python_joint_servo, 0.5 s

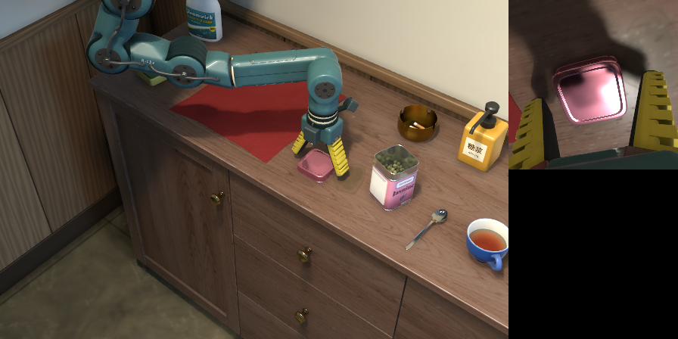R joints 52 -23 86 34 0 -97 -53, 189 -342 18, 0 0 -100, 2 -100 0, 92. Torso joints 327. Base. Camera -734 -974 1082, 53 48 -70, 65 -76 -2
arm.servo_j([0.911, -0.409, 1.502, 0.598, -0.001, -1.691, -0.928])
arm.gripper.move(0.092)
torso.move(0.327)
base.move(0.000, 0.000, 0.000)

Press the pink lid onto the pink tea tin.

arm.servo_j([0.910, -0.403, 1.480, 0.591, -0.001, -1.668, -0.928])
